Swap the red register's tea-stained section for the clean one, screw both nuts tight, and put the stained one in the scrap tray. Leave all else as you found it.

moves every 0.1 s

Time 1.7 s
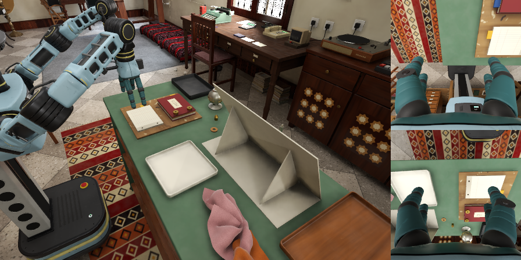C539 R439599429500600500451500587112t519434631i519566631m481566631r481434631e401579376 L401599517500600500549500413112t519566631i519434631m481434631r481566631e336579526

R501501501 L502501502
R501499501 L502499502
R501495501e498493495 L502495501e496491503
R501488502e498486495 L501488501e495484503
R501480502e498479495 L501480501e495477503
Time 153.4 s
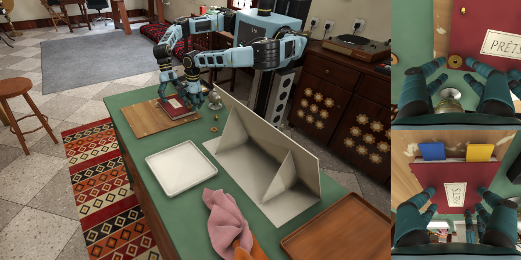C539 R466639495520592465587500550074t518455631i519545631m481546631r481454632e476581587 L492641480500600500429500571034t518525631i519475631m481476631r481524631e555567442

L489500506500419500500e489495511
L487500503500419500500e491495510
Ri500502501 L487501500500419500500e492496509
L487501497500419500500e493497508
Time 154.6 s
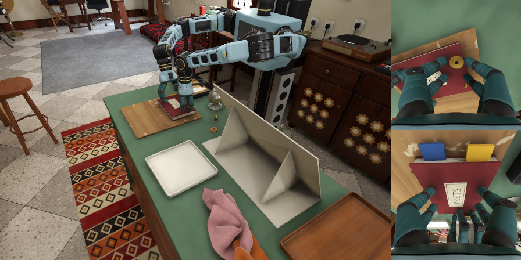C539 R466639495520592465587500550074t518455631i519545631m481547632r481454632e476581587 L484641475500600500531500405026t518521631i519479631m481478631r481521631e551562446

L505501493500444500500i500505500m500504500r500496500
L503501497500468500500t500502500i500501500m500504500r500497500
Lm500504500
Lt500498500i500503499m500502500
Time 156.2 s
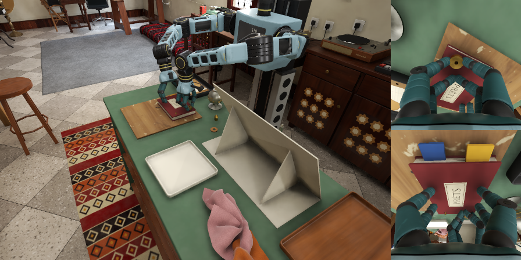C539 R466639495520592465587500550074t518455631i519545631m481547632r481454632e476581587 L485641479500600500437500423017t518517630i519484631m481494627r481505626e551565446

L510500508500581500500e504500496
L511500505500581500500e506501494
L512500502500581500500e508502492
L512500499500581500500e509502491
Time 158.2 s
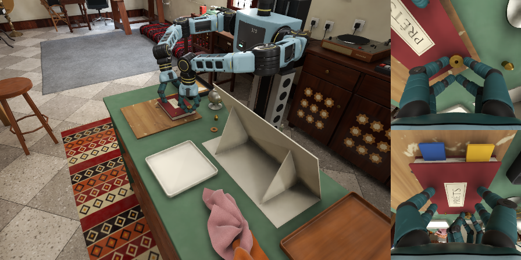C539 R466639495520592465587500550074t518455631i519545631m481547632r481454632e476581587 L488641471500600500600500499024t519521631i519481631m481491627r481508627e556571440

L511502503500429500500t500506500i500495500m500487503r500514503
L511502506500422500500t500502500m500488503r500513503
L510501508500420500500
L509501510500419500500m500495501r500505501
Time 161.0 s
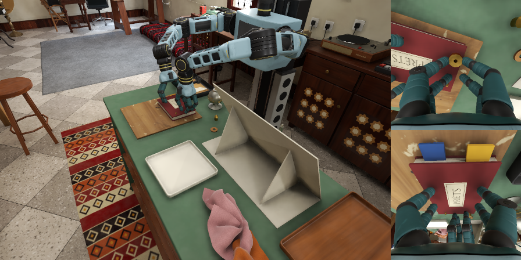C539 R466639495520592465587500550075t518455631i519545631m481547632r481454632e476581587 L485641472500600500573500431019t518517631i519482631m481488629r481513629e552560446

Lt500482492i500527487m500521489r500479489
L500501501500504500500t500482492i500528486m500515492r500485492
L498501504500524500500t500483493i500527487m500513493r500487493
L497501507500548500500r500487494
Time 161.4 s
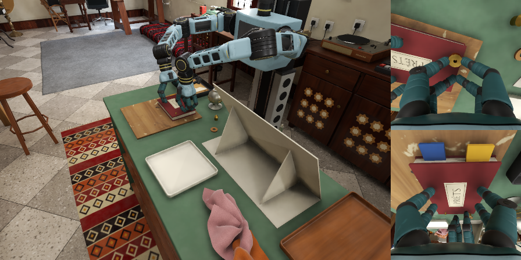C539 R466639495520592465587500550075t518455631i519545631m481547632r481454632e476581587 L485641472500600500568500427017t518515630i519482631m481495626r481506626e552561446

L496501510500567500500i500526488m500512494r500488494
L497501512500576500500
L500501513500579500500t500485494i500525489
L503502513500580500500m500511494r500489494
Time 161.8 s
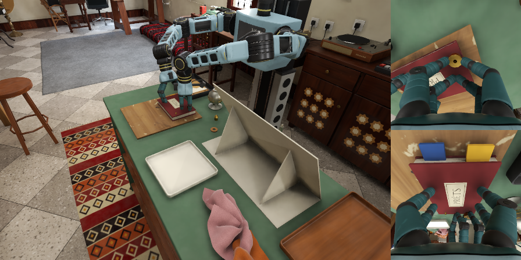C539 R466639495520592465587500550075t518455631i519546631m481547632r481454632e476581587 L483641476500600500499500400017t518515630i519482631m481495627r481506627e551563446

L506502512500581500500i500524490m500510495r500490495
L509502511500581500500t500486495i500523490
L511502509500581500500e502502497
L513502507500581500500m500509495r500491496
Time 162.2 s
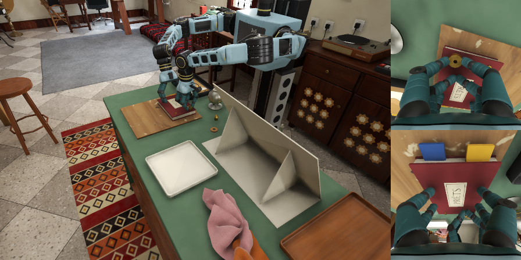C539 R466639495520591465587500550075t518455631i519546631m481547632r481454632e476581587 L485641480500600500422500438017t518516631i519482631m481495627r481506627e551565446

L514502504500581500500t500486495i500522491m500509496
L514502501500580500500t500487495i500521491m500508496r500492496
L514502499500580500500i500520492m500507497r500493497
L513501497500580500500i500519492m500506497r500494497
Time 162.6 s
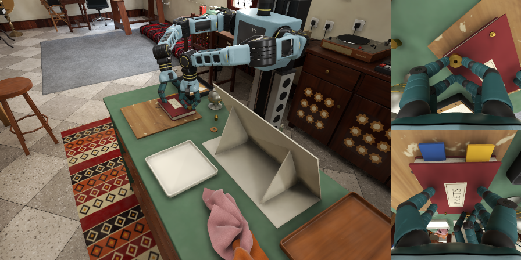C539 R466639495520591465587500550075t518455631i519545631m481547632r481454632e476581587 L490641481500600500402500521017t518516631i519483631m481495627r481506627e553566443

L511501494500581500500t501488496i500518493
L510501491500581500500r500495498e509501492
L507501489500580500500i500517493m500505498
L504501487500580500500t500489496
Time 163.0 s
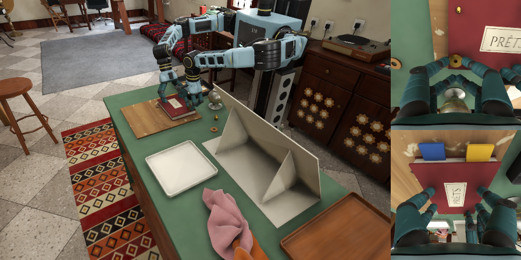C539 R466639495520592465587500550075t518455631i519545631m481547632r481454632e476581587 L493641478500600500454500589018t519516631i519482631m481495627r481507627e556567440

L500501487500580500500i500516494m500504498r500496498
L497501487500580500500t500490496
L494501488499581500500i500515494m500503498r500497498
L492501489499581500500r500497499e498504501
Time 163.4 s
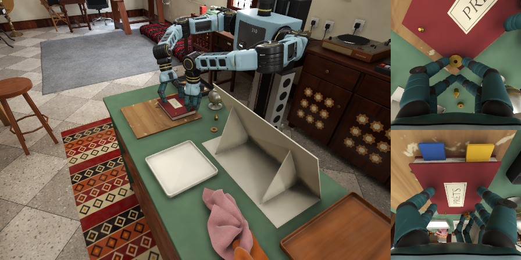C539 R466639495520592465587500550075t518455631i519545631m481547632r481454632e476582587 L493641474500600500540500592018t519516631i519482631m481494627r481507627e558569439

L490502491500581500500e496501503
L488502493500580500500t500491497i500513495m500504498r500496498e495502504
L487502496500580500500t500497499i500504499m500501500r500499499
L487502498500572500500t500501500i500498500m500499500r500501500
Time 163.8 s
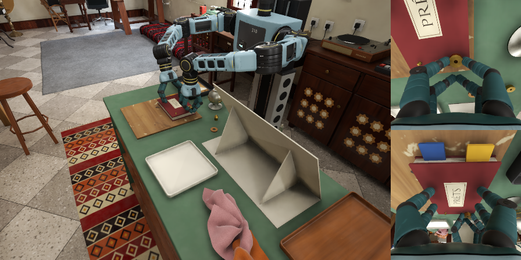C539 R466639495520592465587500550075t518455631i519545631m481547632r481454632e476582587 L490641471500600500596500527018t519517631i519483631m481494627r481507627e557570440

L494501500500531500500t500503500i500496500m500497500r500503500
L502501501500484500500t500504500i500494500m500495500r500505500
L508501502500447501500t500507500i500492500m500487502r500512502
L511501503500429501500i500496500m500486503r500513503e505494496
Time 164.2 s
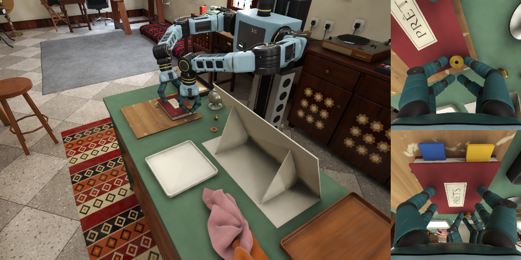C539 R466639495520592465587500550075t518455631i519545631m481547632r481454632e476582587 L489641471500600500598500520028t519522631i519477631m481489628r481512628e557571440

L511501506500422500500t500503500m500488503r500511503e505492497
L510500508500420500500m500492502r500507502
L508501511500419500500t500499500r500504501
L506501513500419500500m500497501
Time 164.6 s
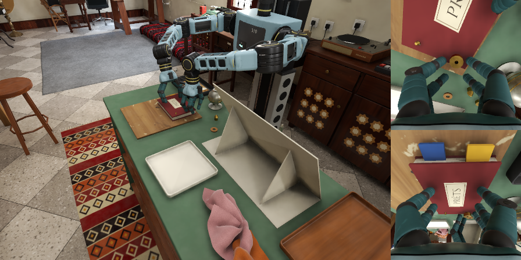C539 R466639495520592465587500550075t518455631i519545631m481547632r481454632e476582587 L492641473500600500549500587034t519525631i519475631m481477631r481523631e558569439

L502501513500419500500
L500500513500419500500
L497500513500419500500e490493509
L494500512500419500500
